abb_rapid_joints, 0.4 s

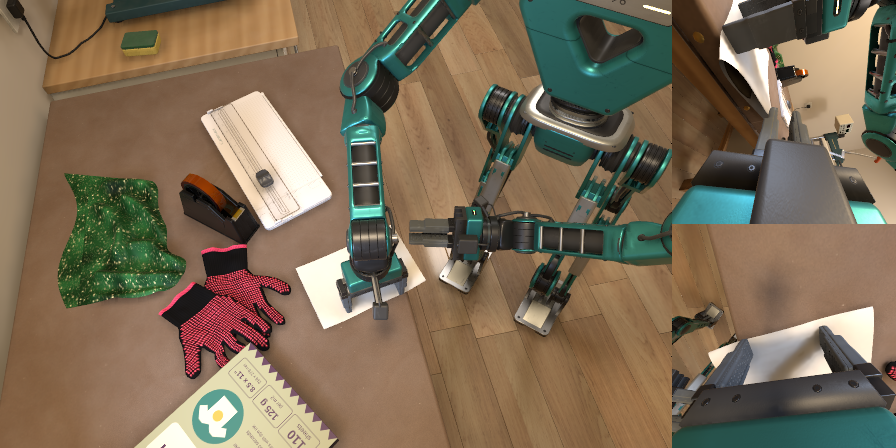R joints 57 20 -66 61 -122 85 -17, 546 -156 13, 0 0 -100, 80 -60 0, 94. L joints 57 7 -126 79 -75 -51 -150, 399 -152 37, 50 -87 0, -36 -21 91, 19. Torso joints 190. Camera 862 76 907, -39 -36 -85, -57 82 -9
T_ROB_R: MoveAbsJ [57.4,20.3,-65.7,61.2,-122.0,84.9,-17.4], vmax, fine, tool0;
T_ROB_R: g_MoveTo 93.9;
T_ROB_L: MoveAbsJ [57.5,7.3,-126.0,79.3,-75.3,-50.9,-149.7], vmax, fine, tool0;
T_ROB_L: g_MoveTo 18.9;
Set_torso [189.7];

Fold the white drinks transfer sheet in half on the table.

T_ROB_R: MoveAbsJ [55.5,19.6,-62.1,60.2,-124.9,85.6,-3.3], vmax, fine, tool0;
T_ROB_R: g_MoveTo 94.0;
T_ROB_L: MoveAbsJ [60.9,10.9,-124.1,88.1,-71.5,-49.5,-145.1], vmax, fine, tool0;
